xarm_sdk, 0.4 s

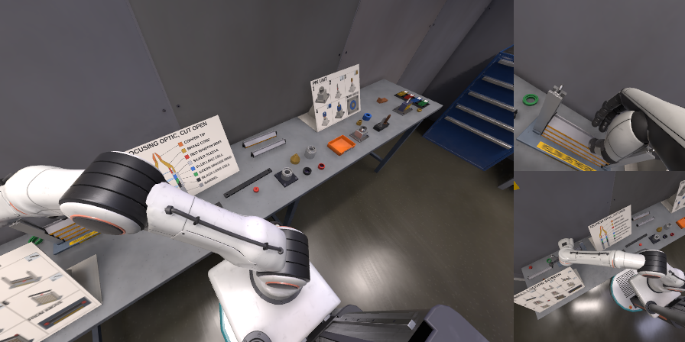R 637 507 157, 6 -2 -100, 100 -7 6, 24, tips 21 44 177, 34 89 178, 9 89 178, -14 57 94, -30 55 84. Base. Head -34 52. Camera 4 117 778, 51 -35 -79, -56 -83 0
arm.set_servo_cartesian([636.8, 506.6, 156.9, 176.5, 0.7, 85.8])
arm.set_gripper_position(149)
arm.move_thumb(21.1, 43.8, 176.9)
arm.move_index(34.0, 89.3, 177.8)
arm.move_middle(9.1, 88.7, 177.7)
arm.move_ring(-13.9, 56.6, 93.6)
arm.move_little(-30.0, 55.2, 84.4)
base.move(0.0, 0.0, 0.0)
head.move(-33.9, 52.0)

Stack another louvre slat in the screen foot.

arm.set_servo_cartesian([600.1, 500.5, 179.2, 178.6, 0.7, 72.6])
arm.set_gripper_position(152)
arm.move_thumb(21.3, 43.4, 176.9)
arm.move_index(34.0, 89.6, 177.8)
arm.move_middle(9.1, 89.0, 177.7)
arm.move_ring(-14.0, 56.6, 93.5)
arm.move_little(-29.6, 55.0, 84.4)
